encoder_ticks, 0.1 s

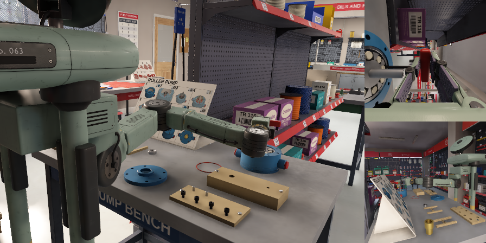R joints -22 98 91 115 -8 -110 -5, 820 -192 157, 96 28 1, -1 0 100, 21. Torso joints 594. Base. Camera -161 -561 399, 78 58 -24, 61 -79 3
1801,3161,3088,3361,1961,799,1993,21,594,0,0,2048

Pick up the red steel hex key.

1802,3160,3086,3357,1958,802,1996,0,594,0,0,2048
